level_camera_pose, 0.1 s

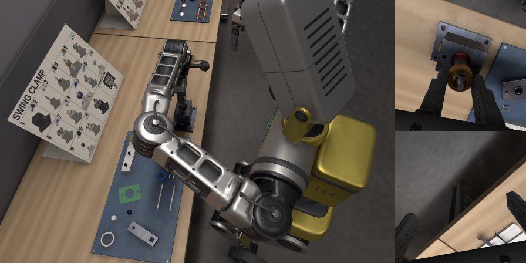R 150 664 765, 0 100 0, -65 0 -76, 110. L -74 754 580, 0 100 0, -6 0 -100, 30. Base. Camera 898, -2 87 50, 100 2 0
R538666441500600500435500424110 L482689395500600500494500400030 B500500500

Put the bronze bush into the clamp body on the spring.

L482694395500600500494500400000
